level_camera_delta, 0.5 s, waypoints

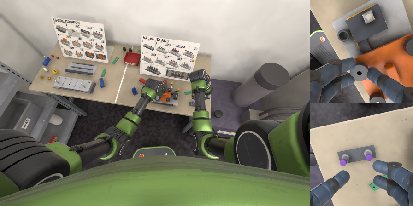R 299 836 394, 0 100 0, -96 0 28, 32, tips 0 -25 145, 12 24 147, -12 24 147. L 33 868 418, -3 100 -5, 65 6 75, 14, tips 0 15 145, 12 -16 147, -12 -15 146. Base. Head -4 67. Camera 965, 0 92 39, 100 0 0

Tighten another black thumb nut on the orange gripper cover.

R500500500500501500501i500500500m500500500 L500506499497518504487t500484493i500515494m500512496 B500499500
